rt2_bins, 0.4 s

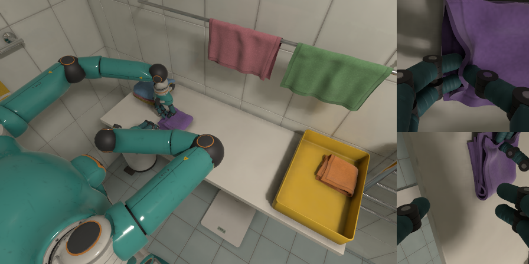R 403 18 956, 66 10 -75, 75 -5 65, 66, tips 0 -42 146, 12 41 147, -12 41 147. L 566 75 900, 1 -1 -100, 8 -100 1, 0, tips 0 8 144, 12 -8 145, -12 -9 145. Base. Camera 101 -459 1667, 48 37 -79, 58 -81 -2

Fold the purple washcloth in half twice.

0 128 128 128 128 128 128 121 128 128 128 128 128 128 128 128 128 125 129 124 128 128 128 255 128 128 128 128 128 128 128 128 128 128 128 128
